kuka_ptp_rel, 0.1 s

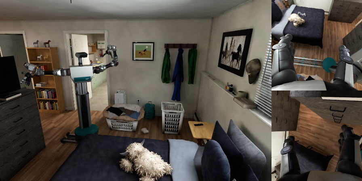R joints 93 108 -64 99 -115 97 3, 341 -762 1315, 23 -51 -83, -89 23 -39, 126, tips 0 -76 145, 23 74 147, 0 74 147, -23 74 147. L joints 55 107 10 105 -46 91 -90, 278 389 1613, 70 -42 -58, -52 -86 -1, 126, tips 0 76 145, 23 -74 147, 0 -74 147, -23 -74 147. Torso joints 854. Base. Camera 2789 -353 1843, -86 43 -30, 44 90 0

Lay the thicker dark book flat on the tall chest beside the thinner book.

R: PTP_REL {A1 -0.03, A2 -0.08, A3 -0.03, A4 -0.08, A5 -0.03, A6 -0.02, A7 0.00}
L: PTP_REL {A1 -0.16, A2 0.05, A3 0.02, A4 0.01, A5 0.01, A6 -0.12, A7 -0.05}
SET_base({forward 14.9, left 20.1, turn_left 1.07})
